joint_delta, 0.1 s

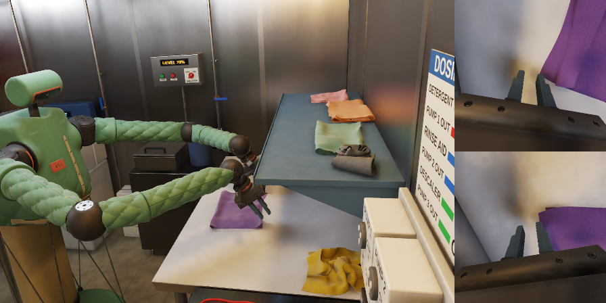R joints 84 24 -83 77 -118 67 -48, 1030 -28 950, 51 13 -85, -83 -20 -53, 22. L joints 76 39 -73 88 54 -78 -37, 990 228 949, 52 4 -85, -85 -8 -52, 23. Torso joints 625. Base. Camera 1286 -1214 1646, -29 89 -34, 96 28 -8

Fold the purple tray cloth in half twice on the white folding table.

R503495501489499495495503 L502497500494490508499503 B500500500
